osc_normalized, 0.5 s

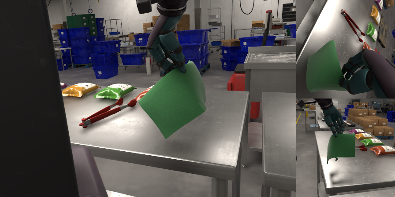R 179 -333 200, -5 -47 -88, 89 39 -26, 5, tips 15 36 125, 21 57 125, 4 55 125, -13 51 122, -27 52 109. Camera -332 -66 297, 90 -33 -27, -36 -93 -7

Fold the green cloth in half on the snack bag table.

[-0.003, 0.001, 0.001, -0.007, 0.000, -0.003, 0.94, 0.000, 0.000, 0.000, 0.000, 0.000, 0.000, 0.000, 0.000, 0.000, 0.000, 0.000, 0.000, 0.000, 0.000, 0.000]
